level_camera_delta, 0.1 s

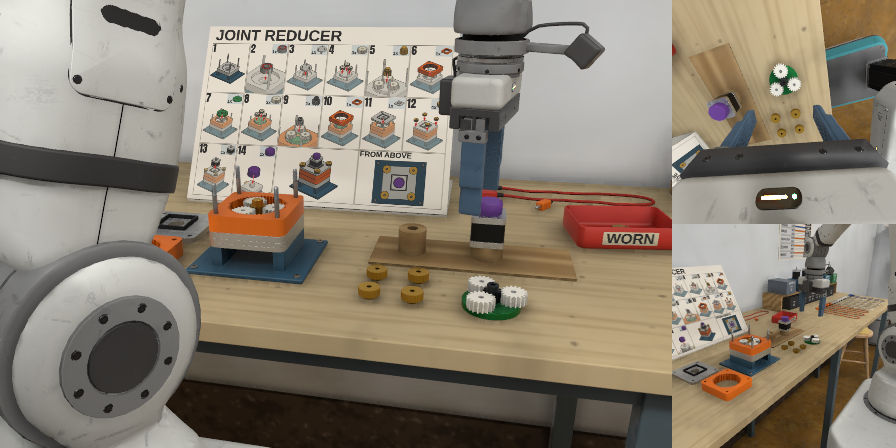R 148 203 636, 0 100 0, -41 0 -91, 80. Base. Camera 334, 0 35 94, 100 1 0

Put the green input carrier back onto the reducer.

R521527490500485499500 B500500500
